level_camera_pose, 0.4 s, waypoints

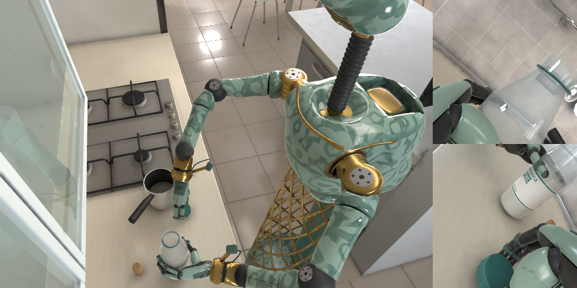R -103 881 501, 0 100 0, -23 0 -97, 37, tips 12 13 104, 18 64 105, 3 63 105. L -115 797 334, -68 0 74, 74 0 68, 62, tips 11 -2 104, 17 -77 105, 3 -77 105. Camera 910, 0 75 66, 100 0 0
R474720375500600500477500403037t500500500i500500500m500500500 L471699334432500574574500568062t500500500i500500500m500500500

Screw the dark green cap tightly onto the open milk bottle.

R476698378500600500477500403022t502514498i499490498m500495499 L475693338432500573573500568048t505470497i500519500m501511499
